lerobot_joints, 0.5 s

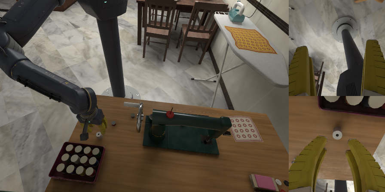R joints 53 65 -71 86 -130 88 -131, 538 -538 73, 0 0 -100, -81 -58 0, 45. L joints 110 10 -78 117 -103 115 -136, 362 -49 493, 0 0 -100, -47 -88 0, 110. Camera 878 -619 698, -39 49 -78, 75 66 5
{"right_j1.pos": 52.7, "right_j2.pos": 64.7, "right_j3.pos": -70.6, "right_j4.pos": 86.2, "right_j5.pos": -130.3, "right_j6.pos": 88.5, "right_j7.pos": -130.8, "right_grip.pos": 41, "left_j1.pos": 110.4, "left_j2.pos": 9.9, "left_j3.pos": -78.1, "left_j4.pos": 117.0, "left_j5.pos": -103.2, "left_j6.pos": 115.0, "left_j7.pos": -136.1, "left_grip.pos": 100}

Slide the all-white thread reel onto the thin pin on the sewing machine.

{"right_j1.pos": 50.1, "right_j2.pos": 61.8, "right_j3.pos": -70.7, "right_j4.pos": 80.0, "right_j5.pos": -129.3, "right_j6.pos": 83.9, "right_j7.pos": -132.1, "right_grip.pos": 28, "left_j1.pos": 110.4, "left_j2.pos": 9.9, "left_j3.pos": -78.1, "left_j4.pos": 117.1, "left_j5.pos": -103.2, "left_j6.pos": 115.0, "left_j7.pos": -136.1, "left_grip.pos": 100}
